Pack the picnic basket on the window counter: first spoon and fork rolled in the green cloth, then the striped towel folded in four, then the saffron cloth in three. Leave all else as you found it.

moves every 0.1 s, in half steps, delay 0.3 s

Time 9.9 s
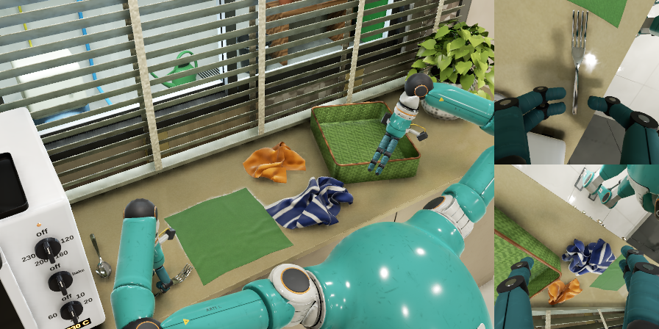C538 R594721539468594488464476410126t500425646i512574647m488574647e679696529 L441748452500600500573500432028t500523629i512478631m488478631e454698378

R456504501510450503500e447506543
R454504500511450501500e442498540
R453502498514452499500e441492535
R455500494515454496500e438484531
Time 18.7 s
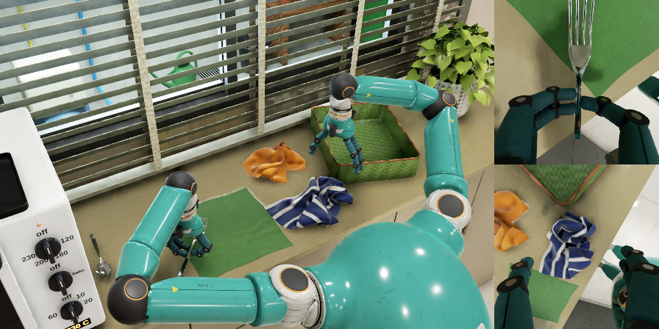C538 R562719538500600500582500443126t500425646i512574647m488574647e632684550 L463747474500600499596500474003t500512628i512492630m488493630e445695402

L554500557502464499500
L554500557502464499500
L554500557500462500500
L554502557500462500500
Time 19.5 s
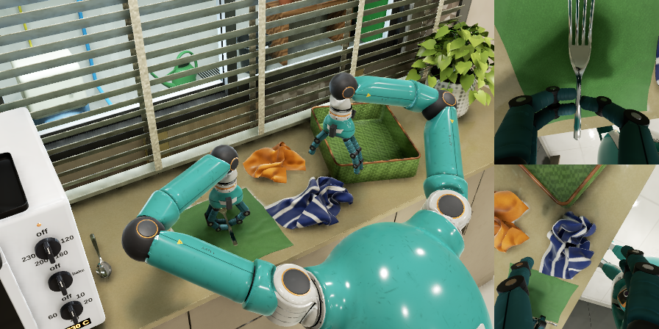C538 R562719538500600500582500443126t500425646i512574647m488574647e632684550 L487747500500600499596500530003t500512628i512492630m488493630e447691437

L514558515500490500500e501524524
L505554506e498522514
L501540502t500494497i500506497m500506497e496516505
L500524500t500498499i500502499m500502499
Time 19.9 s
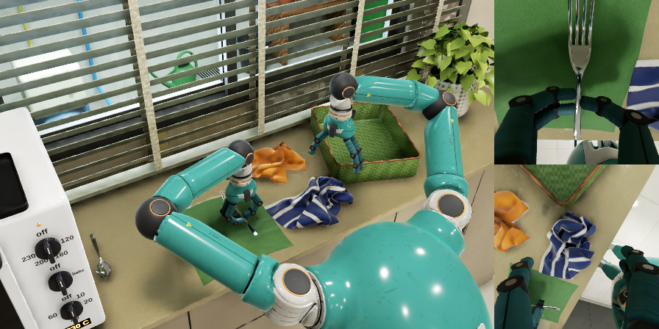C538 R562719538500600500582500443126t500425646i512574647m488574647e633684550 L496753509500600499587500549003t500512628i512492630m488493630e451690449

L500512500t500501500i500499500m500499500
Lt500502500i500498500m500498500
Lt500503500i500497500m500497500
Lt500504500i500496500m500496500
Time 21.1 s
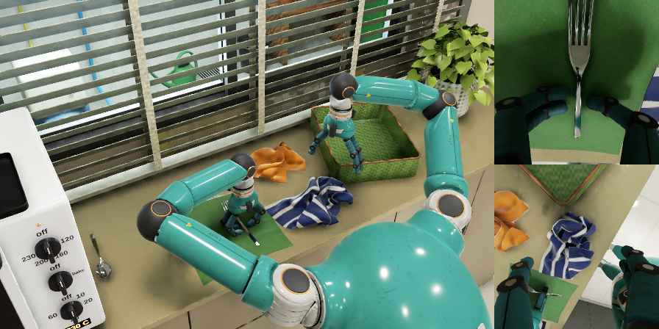C538 R562719538500600500582500443126t500425646i512574647m488574647e633684550 L496762510500600500587500550024t500521629i512480631m488480630e450695451

L497466500
L488450497
L474442492
L449452489
L425466485
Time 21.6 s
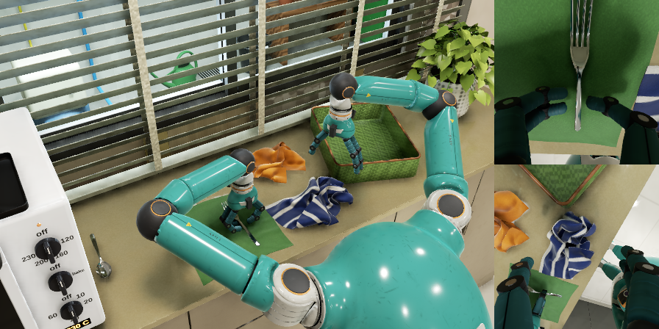C538 R562719538500600500582500443126t500425646i512574647m488574647e633684550 L496757510500600500587500550024t500521629i512480631m488480630e450693451

L410478481
L403482479
L402484477e488500446
L403486479
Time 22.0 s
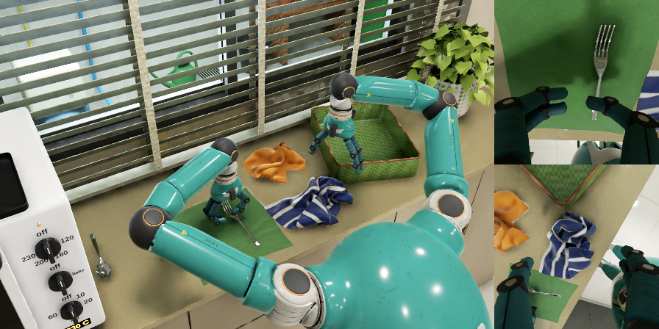C538 R562719538500600500582500443126t500425646i512574647m488574647e633684550 L483748507501600500587500550024t500521629i512480631m488480630e448691442

L403486479
L403486479
L401488480498500504500
L402492485495502506500
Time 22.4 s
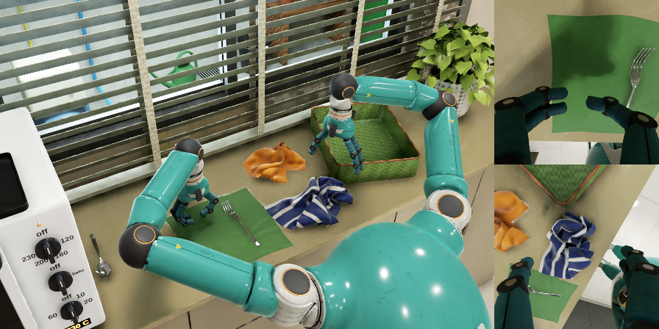C538 R562719538500600500582500443126t500425646i512574647m488574647e632684551 L461744503501600500587499550024t500521629i512480631m488480630e445692431

L401500490487504510500e502498519
L401508496479508516500
L403510499476510518500
L404516501475510520500
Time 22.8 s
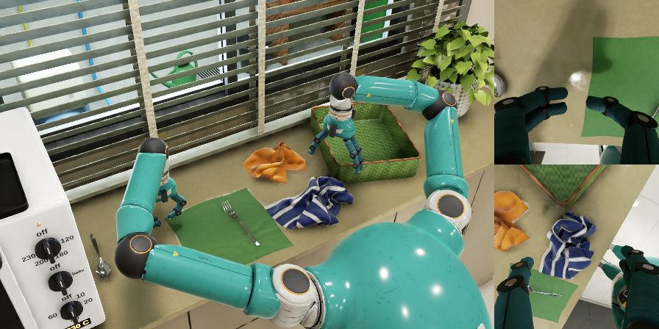C538 R562719537500600500582500443126t500425646i512574647m488574647e633684550 L439742498498600497587503549024t500521629i512480631m488480630e444693425

L408516498476510518500
L415516492479508516500
L431514485489506511500
L444512483495504506500
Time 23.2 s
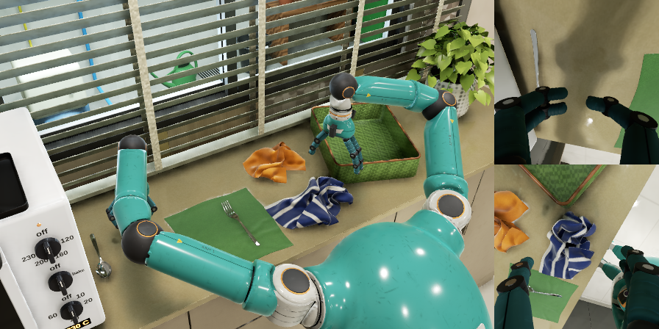C538 R562719538500600500582500443126t500425646i512574647m488574647e632684550 L417745498486597480589522540024t500521629i512480631m488480630e445694436

L459510483
L476506488e500496497
L489502493
hold
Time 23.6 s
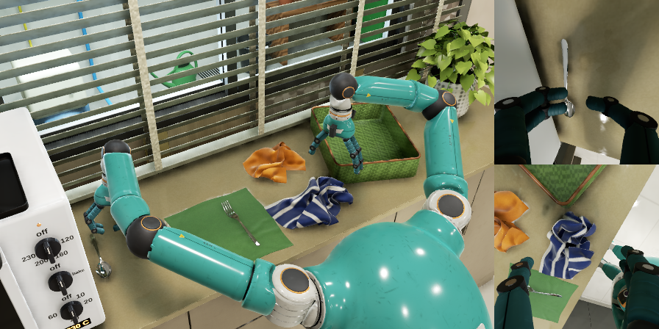C538 R562719537500600500582500443126t500425646i512574647m488574647e632684550 L403747494479594473589530535024t500521629i512480631m488480630e446697442

hold
hold
L496506498498500501500t500498500i500501500m500501500
L492514493498498504500t500495499i500503499m500503499
L491526489498498504500t500498500i500501500m500501500
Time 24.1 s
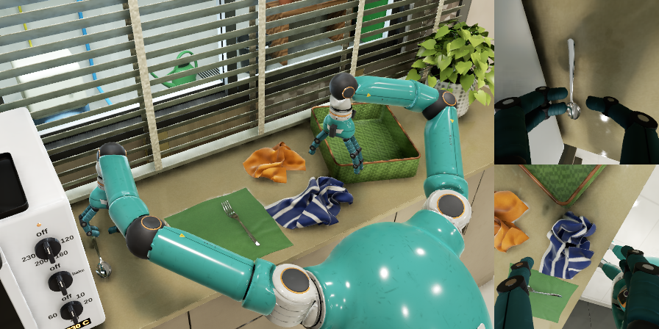C538 R562719538500600500582500443126t500425646i512574647m488574647e633684550 L401748493479594473589530535024t500521629i512480631m488480630e446697441

L488534484498498504500t500496499i500503499m500502499
L486536485499498506500t500501501i500500501m500501501
L487534487499498506500
L491528489
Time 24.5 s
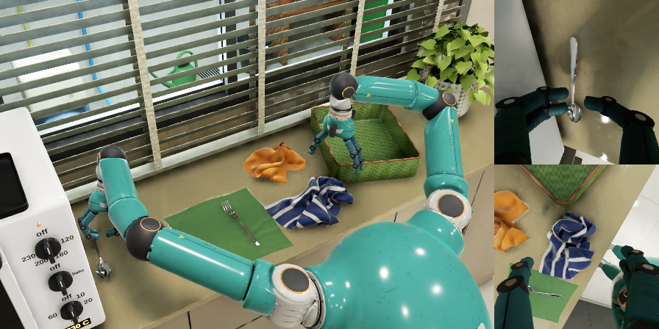C538 R562719538500600500582500443126t500425646i512574647m488574647e633684550 L399751491477593472588533535019t500518629i512482630m488481630e445698440

L494522492
L496516495
L498510497i500500499
L497504500
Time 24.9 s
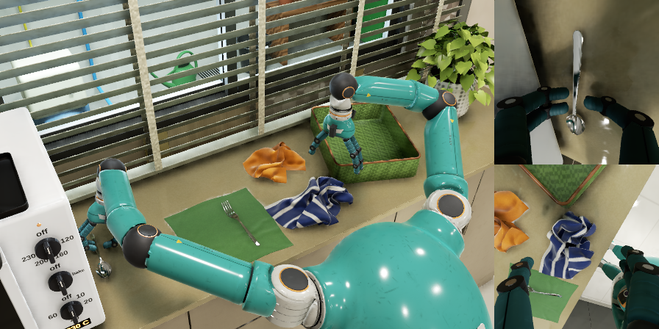C538 R562719538500600500582500443126t500425646i512574647m488574647e633684550 L397758488474592470586536536019t500518629i512482631m488482631e444701438

hold
L500502500
hold
Lt500496500i500504500m500504500
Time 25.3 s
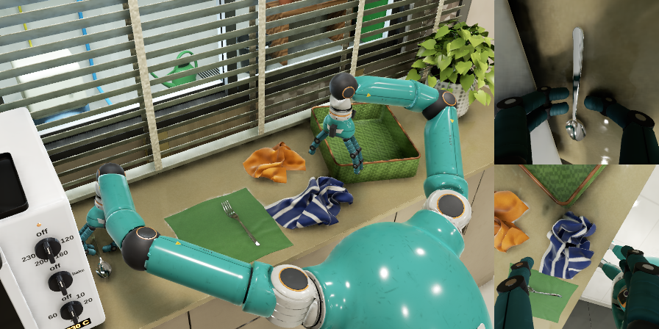C538 R562719538500600500582500443126t500425646i512574647m488574647e633684550 L396760488474592470586536536019t500519629i512482631m488482631e444702437

Lt500495500m500505500
Li500504500m500505500
Lt500497500i500505500m500505500
Lt500497500i500505500m500505500
Lt500497500m500505500
Lt500497500i500505500m500505500
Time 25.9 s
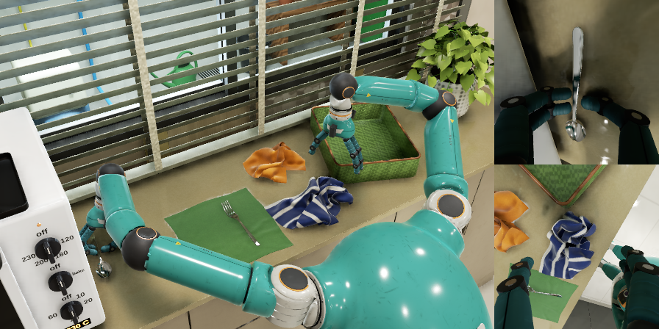C538 R562719538500600500582500443126t500425646i512574647m488574647e633684550 L396761488474592471586536536010t500514629i512486630m488487631e444702437

Lt500496500i500505500m500505500
Lt500496500i500505500m500499500
Lt500499499i500501499m500502499
Lt500498497i500502497m500503497
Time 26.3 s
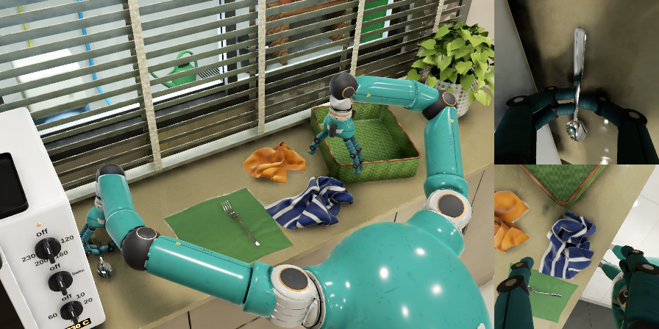C538 R562719538500600500582500443126t500425646i512574647m488574647e633684550 L396761488474592471586536536003t500511630i512491631m488492631e444702437

Lt500497498i500505497m500506497
Lt500496498
Li500505498m500506498
Lt500495498i500505497m500507497
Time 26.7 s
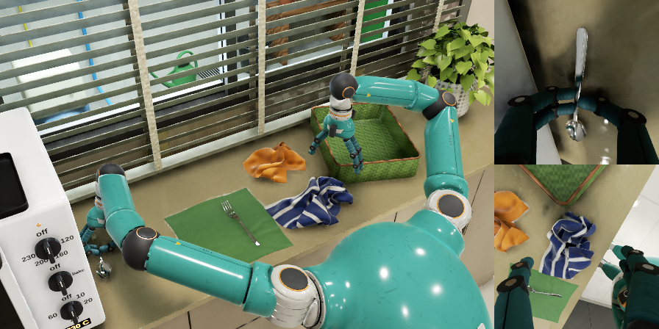C538 R562719538500600500582500443126t500425646i512574647m488574647e633684550 L396761488474592470586536536001t500510629i512491631m488492631e444702437

L500500500i500506497
L502496503i500506496
L506490505t500494497m500508496
L515476509
L521462514t500493496i500507495m500508494
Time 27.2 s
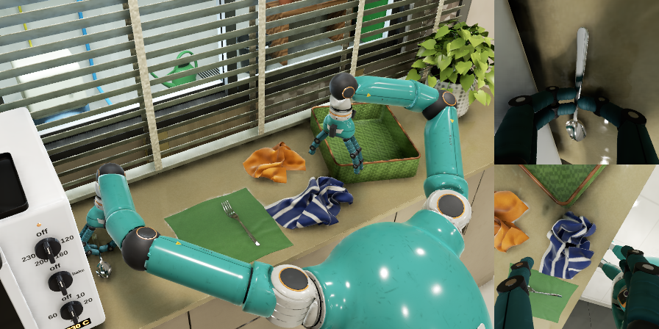C538 R562719538500600500582500443126t500425646i512574647m488574647e633684550 L396761488474592470586536536001t500510629i512492631m488492631e444702437

L528450516
L532446518i500508495m500509494
L527458515
L517472509t500492496i500509494m500510493
